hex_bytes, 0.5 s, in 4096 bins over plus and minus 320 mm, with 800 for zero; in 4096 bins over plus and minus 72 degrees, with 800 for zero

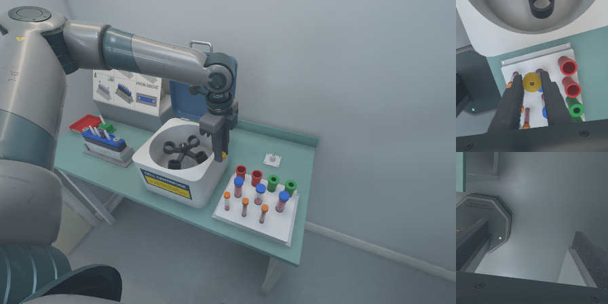R 535 210 104, 0 100 0, 94 0 -35, 128. L -22 451 436, 0 100 0, 48 0 88, 27. Base. Head 21 45. Camera 689, 0 71 70, 100 0 0

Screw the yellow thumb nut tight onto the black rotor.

8007FB7FE800800800000B228B58098007F6608D68800800800800800
